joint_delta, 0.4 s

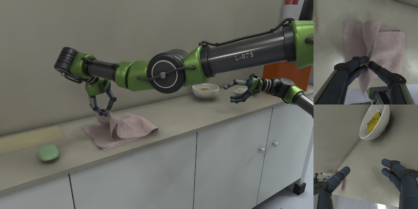R joints 8 3 106 92 -61 77, 638 -112 85, 74 52 -42, 0 -63 -77, 70, tips 0 -44 145, 12 43 147, -12 43 147. L joints 34 66 30 51 -112 67, 708 501 104, 18 -18 -97, 0 -98 18, 0, tips 0 13 145, 12 -3 147, -12 -3 146. Torso joints 530. Camera -109 766 436, 80 -49 -35, -53 -85 -1

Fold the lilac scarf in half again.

R500500500500500500499t500500500i500500500m500500500 L496509492502492514500t500492497i500508497m500505498
